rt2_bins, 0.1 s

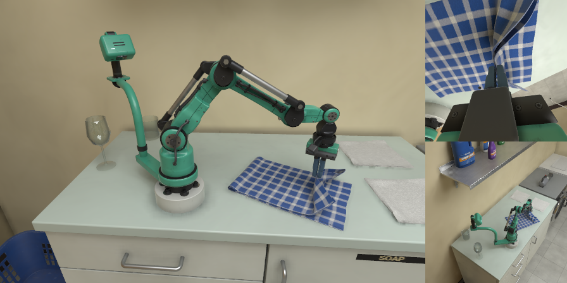R 308 -253 78, 0 -1 -100, 30 -96 1, 3. Camera -315 -536 484, 57 69 -44, 77 -64 -2

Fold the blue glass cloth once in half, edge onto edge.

0 124 141 142 128 128 128 241
